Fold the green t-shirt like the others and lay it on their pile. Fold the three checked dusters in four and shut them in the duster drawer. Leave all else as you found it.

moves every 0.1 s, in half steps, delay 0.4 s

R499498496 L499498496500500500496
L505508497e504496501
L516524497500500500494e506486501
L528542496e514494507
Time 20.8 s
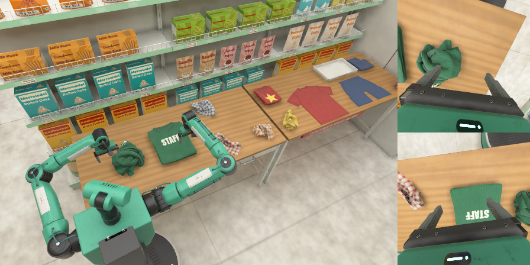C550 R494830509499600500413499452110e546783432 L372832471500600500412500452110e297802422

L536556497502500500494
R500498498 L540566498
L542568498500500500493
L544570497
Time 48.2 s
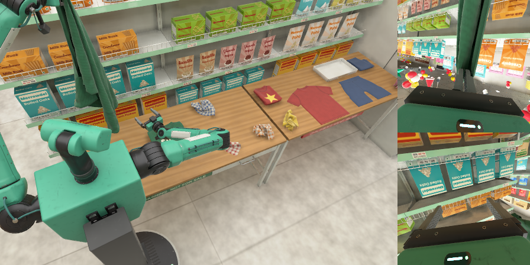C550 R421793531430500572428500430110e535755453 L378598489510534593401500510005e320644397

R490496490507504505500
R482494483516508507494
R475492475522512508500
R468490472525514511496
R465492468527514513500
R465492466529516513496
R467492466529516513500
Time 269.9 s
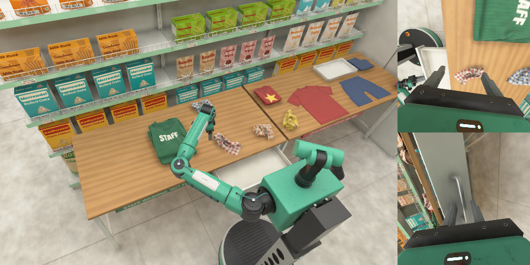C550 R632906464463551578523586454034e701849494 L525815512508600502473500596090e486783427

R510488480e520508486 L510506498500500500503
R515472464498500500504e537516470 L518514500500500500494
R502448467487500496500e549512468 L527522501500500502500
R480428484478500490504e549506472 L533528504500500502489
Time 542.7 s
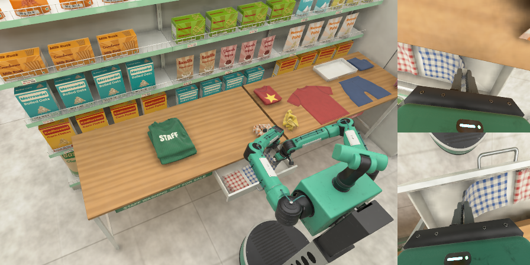C550 R653885500485599499411486457004e747798517 L641883525491599488590514542011e590798463

hold
hold
R492498491502500498500 L490500492502500498500
R483500485504500491500 L481502485502500491500
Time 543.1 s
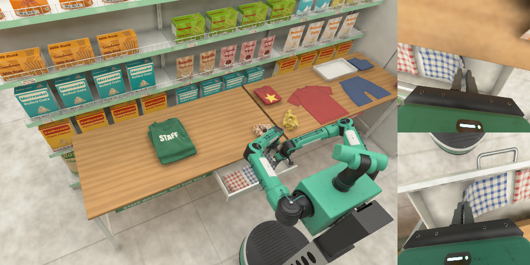C550 R653885500485599499411486457004e746798517 L641883525491599488590514542011e589798463

R469502480505498487500 L467504480505498487500e444500483
R461506477507498482500 L462506475507496482500e432502475
R460508475507498482500 L460506473507496482500e429508471
R462508475507498484500 L462510473505496485500e434514468
R465508478507498484500 L462510475505496485500e438514467
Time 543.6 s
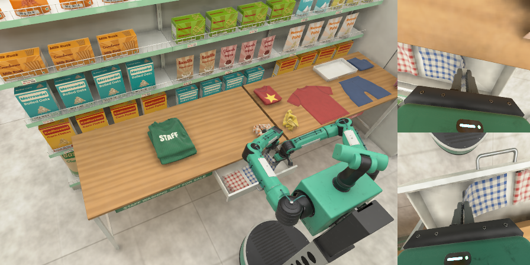C550 R651885499487599500411488457004e743798518 L640884524493599489590511542011e585798462

R465508478507498484500 L462510475505496485500
R465510476507496484500e421504491 L460512475505496485500
R465512476507496484500e422506487 L462514475505494485500
R465516478507498484500e425510484 L462516475505494485500
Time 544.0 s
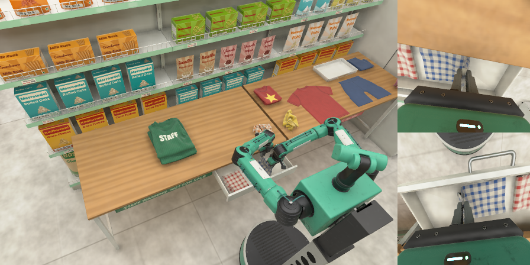C550 R643887494499600504411501455004e726800519 L631886519505600494590498544011e570799456

R467520478505498487500e429516480 L465518476505496487500
R469522480505498487500 L467522478505496487500
R471524479505498485500 L469524480505496485500
R471526479505496485500 L469528480505496485500
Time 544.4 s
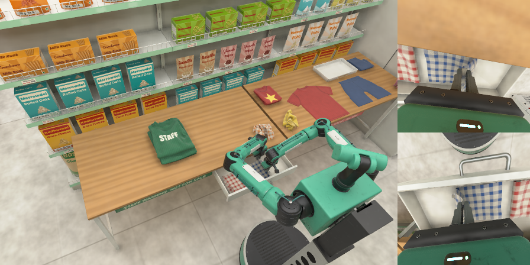C550 R635890490511599509413514453004e709801517 L623889514517599498587486547011e557802448

R471528479505496487500 L470528482505496487500
R474532483506498489500 L472530481505496487500
R477534486506498489500 L474530481504496489500
R481530485504498491500 L478530484504496491500
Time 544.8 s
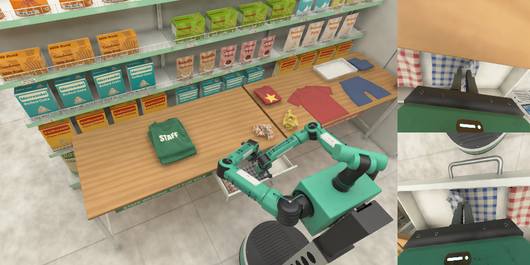C550 R629895486522597513416525453004e694804512 L615894509527596502583475549011e548806439

R483524487503498493500 L481526487503496493500
R488520490501498496500 L488520490501498496500
R493514495502500498500 L493514493e499506496
R500506498 L499506496502500500500
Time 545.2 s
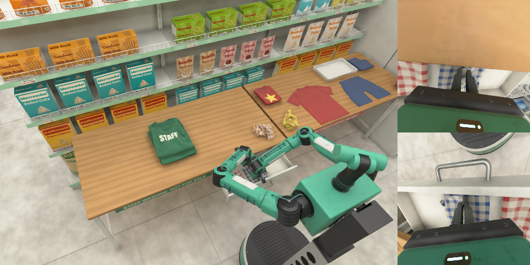C550 R623901483530594517419534452004e682810505 L610900506536593506579466551011e542812430

Re493496497
L502498500500500500500
hold
hold
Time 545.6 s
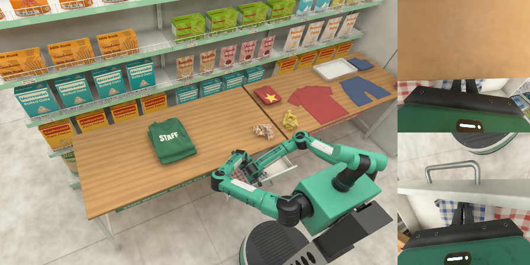C550 R619907480534592519421539452004e677814501 L605905504540591509577462551011e540816426

hold
hold
L504498499
R504498501 L506498501
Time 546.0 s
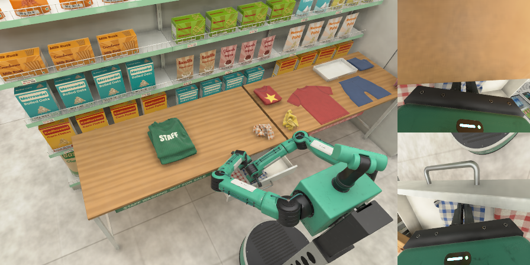C550 R619907480534592519421539452004e676813501 L605906504540591509577461551011e540815426

hold
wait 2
R502500498502498498500 L500498498
R501500496500498498514 L497498496500498500514
R501498496500500500509 L497498496500498502507
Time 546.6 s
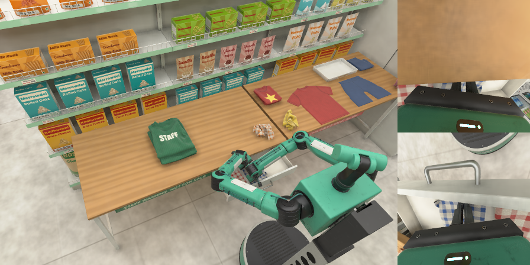C550 R620907481534592519421539452004e677813501 L606906504540591509577461551011e541816426

R502498498499500504506 L498498498499500504496
R500500498497500507500 L498498498497502507500
R497500496496500509500 L498500498496502509500
R495502495496500509500 L495502495496500509500
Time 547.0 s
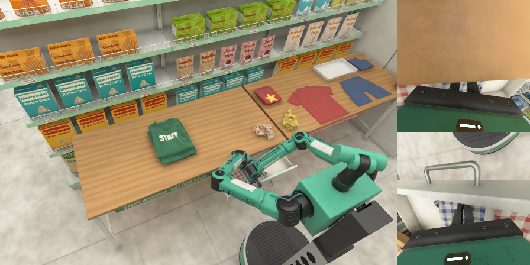C550 R619907480535592520422540452004e676813500 L606906504540591509577461551016e540816426

R493502493494500511500 L491502494494500511500
R488504492493500516500 L486502493493502516500
R486504493493498518500 L486500493493502516500
R486504491493498516504 L486502491491502516500
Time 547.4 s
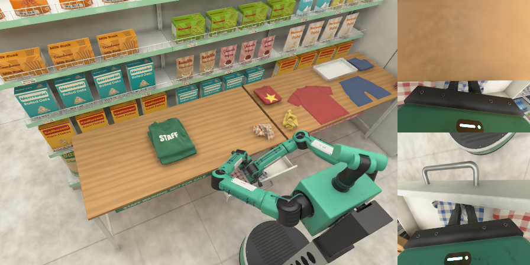C550 R619907480531593518420536451015e678813502 L605906503536593507578466552020e541814428

R486502491491500516500 L484500489491502518500
R486500491493500516496 L484498491493502516500
R486496493495500515500 L486498491495502513500
R486496491494500511500 L486496493494502511500
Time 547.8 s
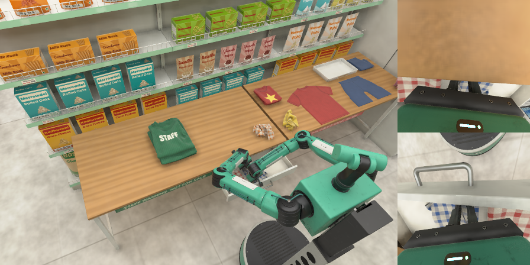C550 R616908478521597513418525449015e681814503 L602907502527596503582476553020e542812430

R486494493496500509503 L488492492496500509500
R486486493497500507500 L488486492497500507500
R488476492497500505506e499486504 L490478492497502507504e497480507
R491462494497502505500 L495464497e498472509
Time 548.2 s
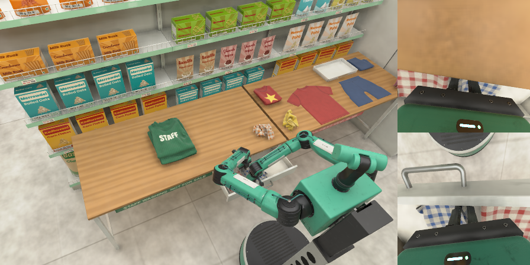C550 R613909477510599508416513448015e685816504 L598907500516599497584488553020e543810433

R495450497499504504506 L500450500499504504508
R502438500499504504500 L503438504499506504500
R507430505497504505506 L506428511497506505506
R512418510497506507500 L514420520497506505500
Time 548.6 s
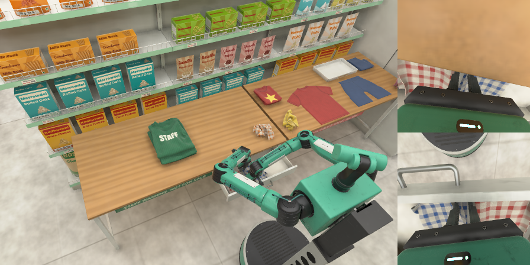C550 R609906475505600505415507448022e685815505 L595905499510599494585494552020e543806434

R518414511497508507500e536454529 L522414526497508507500
R523416512497510505500e534452528 L526416529497510505500e521454533
R525422511498508502500 L528422529498510502500
R524440509500506500500 L525438524500506500500
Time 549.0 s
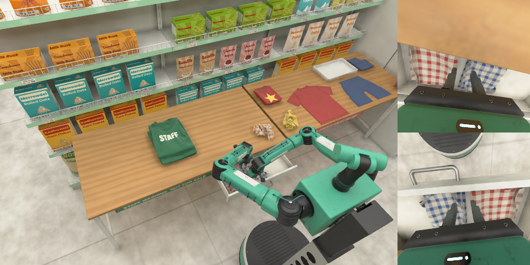C550 R609896475502600504414504450034e688809509 L595894500507600493587497550034e541799435

R518458507500502500505 L517456515500502500505
R509480502 L507478507
hold
R502498500500500500497 L500498500500500500497
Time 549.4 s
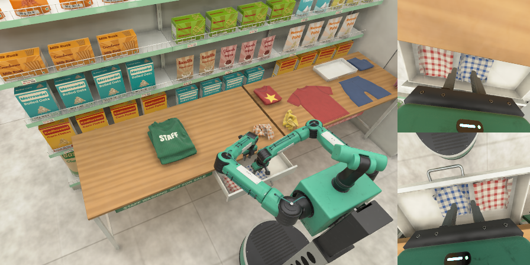C550 R613876478498600502410499456034e696799514 L600875506503600491590501543034e545789441

hold
hold
hold
L502498498
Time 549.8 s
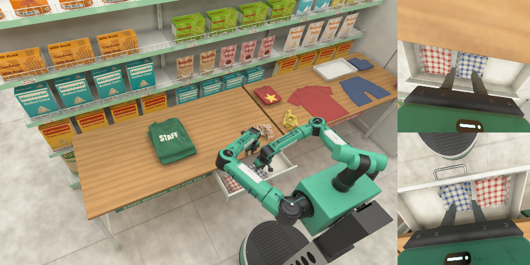C550 R615871479498600502410499456039e699796516 L602869509503600491591501542039e546787442

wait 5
L500500498
hold
hold
hold
B503499500
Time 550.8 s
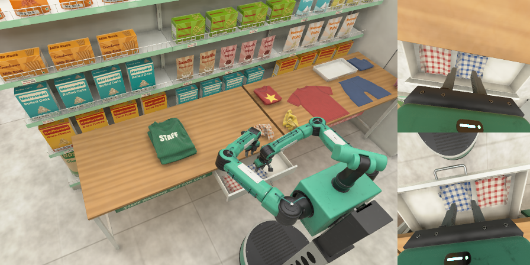C550 R616871479498600502410499456036e699796516 L602869509503600491591501542036e546787442

B511495500
B521490500
B532485500
L503502504500500500500 B541481499
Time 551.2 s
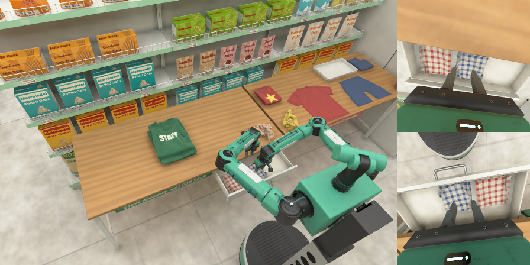C550 R616871479498600502410499456036e699796516 L602869509503600491591501542036e546787442

B546479499
B547478499
B545479500
B541481500
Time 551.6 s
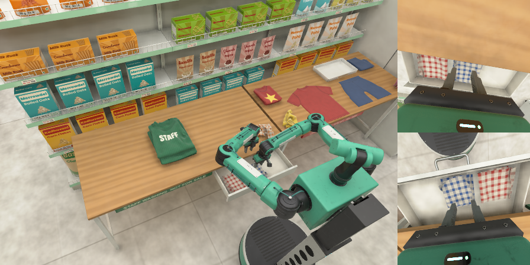C550 R615870491498600502410499456036e699796525 L602869520503600491591501542036e546787452

B533485500
L501496496 B523490499
B512495499
hold
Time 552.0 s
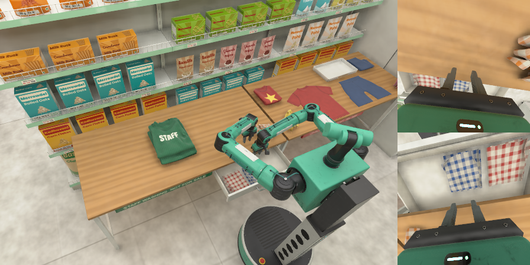C550 R616871513498600502410499457036e699796547 L602870542503600491591501542036e546787473

hold
hold
hold
hold
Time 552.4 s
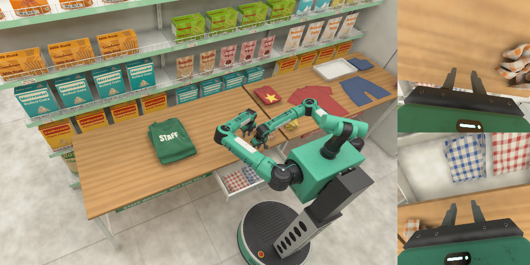C550 R616871522498600502410499457036e699796558 L602870552503600491591501542036e546787485

hold
hold
R509492502502492502500 L491492498502492500500
R516486509502482502500 L477486498504484497503
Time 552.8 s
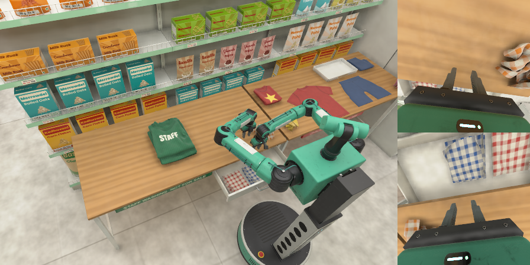C550 R616871522498600502410499457036e699796558 L602869551503600491591501542036e546787485

R524480516503474504500 L467478498505478497500
R528476519505468503500 L461474498505472497500
R531476522505464503500 L459474498505470495496
R531476522505464503500 L463476497505470495495
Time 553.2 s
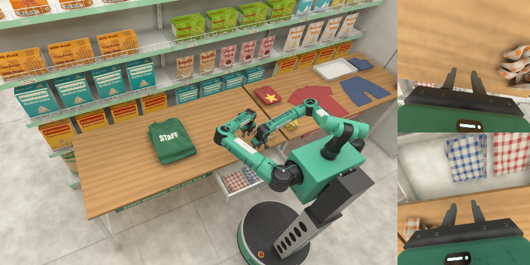C550 R616870522497600503411499455036e700796559 L602869551504600492590500544036e545787485

R529478523505464503500 L467478498505468495500
R525478524505466505500 L471478498505468495500e479490476
R525482524505466505500e538476507 L475480497507470495500
R525484522505464503500 L479482496505470495500
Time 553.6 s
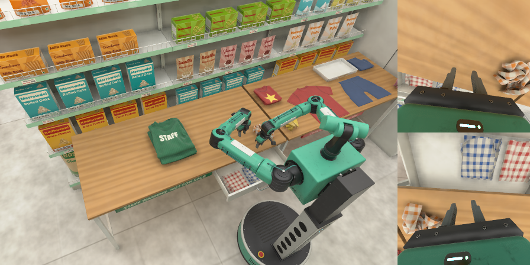C550 R623865527494600505426498433036e707791561 L592864551509600497578495563034e539785478

R523484522502466502500 L482486493501468494500
R519486523502468502500 L488488492498468488500
R519488525502468500500 L493490493495468487500
R517490523502470500500 L493488493495466487503
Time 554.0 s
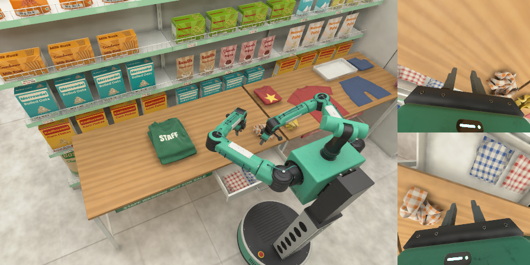C550 R628861532489599506446499416036e717787563 L586859551512599504561489579034e533783471

R515490525502470502500 L493488493495466487500e491502485
R514488528502468502500 L495490493495468485497e491502485
R514488530504468499500 L495490493495468485500
R511490533504470499500 L496492493495468487500
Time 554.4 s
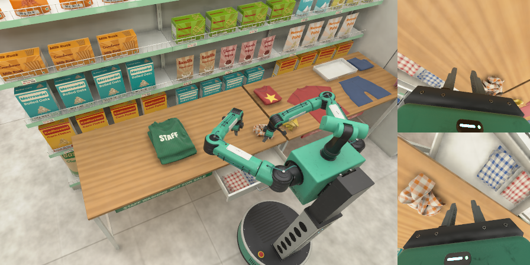C550 R632858538487599505468500405036e724783563 L583857550519598506539487591034e529784467

R507490535502470500500 L496490493495468487500
R507492535502470502500 L498492492495468485500
R505492536502468502500 L500492492495468485500
R505492536502468500500e508492500 L500492492493468487503
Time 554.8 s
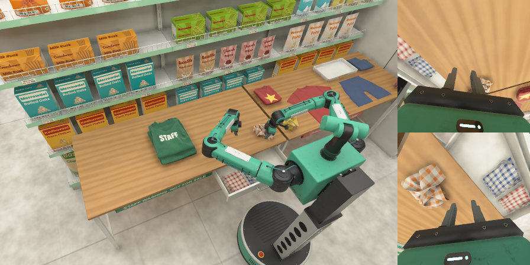C550 R635857544486599503491502400036e730781563 L581855549528596508514488598034e527784462

R503494536504470499500e504490499 L501492494493468487500e493500485
R503494534504470501500 L502492491495468487496e493500485
R502494532502472502500 L504494491497470486500e493502483
R502498528502476500500 L504498491496474489500e493508483
